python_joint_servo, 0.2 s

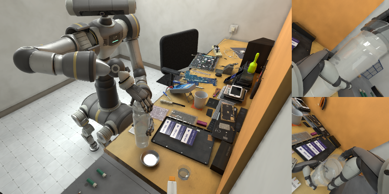R joints 135 68 -122 116 -106 50 -140, 599 -264 262, 0 0 -100, 97 26 0, 76, tips 12 -7 104, 17 83 106, 3 80 106, -10 76 102, -23 77 91. L joints 39 -8 -50 71 -18 -3 120, 595 -272 130, 9 -100 0, -100 -9 0, 67, tips 13 1 105, 17 -81 105, 3 -77 106, -11 -78 102, -24 -85 87. Torso joints 211. Camera 957 -699 744, -48 63 -61, 80 60 -2
right.servo_j([2.357, 1.185, -2.130, 2.028, -1.848, 0.875, -2.445])
right.gripper.move(0.076)
right.move_thumb(0.012, -0.007, 0.104)
right.move_index(0.017, 0.083, 0.106)
right.move_middle(0.003, 0.080, 0.106)
right.move_ring(-0.010, 0.076, 0.102)
right.move_little(-0.023, 0.077, 0.091)
left.servo_j([0.685, -0.143, -0.866, 1.247, -0.307, -0.050, 2.091])
left.gripper.move(0.067)
left.move_thumb(0.013, 0.001, 0.105)
left.move_index(0.017, -0.081, 0.105)
left.move_middle(0.003, -0.077, 0.106)
left.move_ring(-0.011, -0.078, 0.102)
left.move_little(-0.024, -0.085, 0.087)
torso.move(0.211)

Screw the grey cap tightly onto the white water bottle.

right.servo_j([2.358, 1.186, -2.130, 2.029, -1.850, 0.877, -2.443])
right.gripper.move(0.062)
right.move_thumb(0.012, 0.016, 0.107)
right.move_index(0.017, 0.069, 0.108)
right.move_middle(0.004, 0.067, 0.105)
left.servo_j([0.687, -0.142, -0.868, 1.248, -0.305, -0.054, 2.093])
left.gripper.move(0.052)
left.move_thumb(0.015, -0.045, 0.099)
left.move_index(0.017, -0.056, 0.106)
left.move_middle(0.003, -0.052, 0.100)
left.move_ring(-0.010, -0.072, 0.102)
left.move_little(-0.024, -0.087, 0.086)
